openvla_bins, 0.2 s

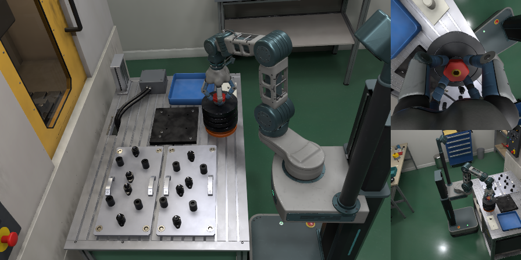R 104 -147 1597, 10 71 70, 3 70 -71, 53, tips 0 -35 158, 36 0 157, 0 37 158, -35 0 158. Base. Camera 1203, -9 -71 -70

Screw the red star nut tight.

128 128 128 128 128 128 54 128 138 124 112 128 121 128 112 121 146 128 120 128 128 128
